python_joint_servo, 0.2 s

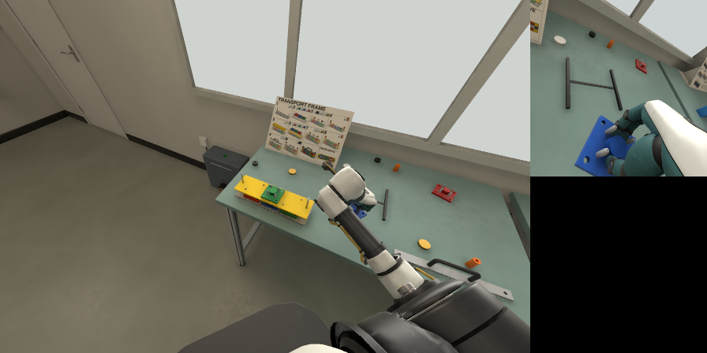R joints -3 36 113 -2 -108 88, 342 -477 973, 0 0 -100, 7 -100 0, 22, tips 14 29 123, 23 66 125, 7 67 124, -9 41 58, -21 40 52. Torso joints 453. Base. Head -22 45. Camera 64 -37 1558, 66 -26 -71, -37 -93 0
arm.servo_j([-0.057, 0.622, 1.976, -0.028, -1.886, 1.536])
arm.gripper.move(0.022)
arm.move_thumb(0.014, 0.029, 0.123)
arm.move_index(0.023, 0.066, 0.125)
arm.move_middle(0.007, 0.067, 0.124)
arm.move_ring(-0.009, 0.041, 0.058)
arm.move_little(-0.021, 0.040, 0.052)
torso.move(0.453)
base.move(0.000, 0.000, 0.000)
head.move(-0.383, 0.786)

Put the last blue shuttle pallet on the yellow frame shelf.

arm.servo_j([0.138, 0.400, 1.895, -0.249, -1.895, 1.275])
arm.gripper.move(0.007)
arm.move_thumb(0.017, 0.054, 0.114)
arm.move_index(0.022, 0.053, 0.121)
arm.move_middle(0.006, 0.055, 0.120)
arm.move_ring(-0.010, 0.041, 0.057)
arm.move_little(-0.021, 0.041, 0.052)
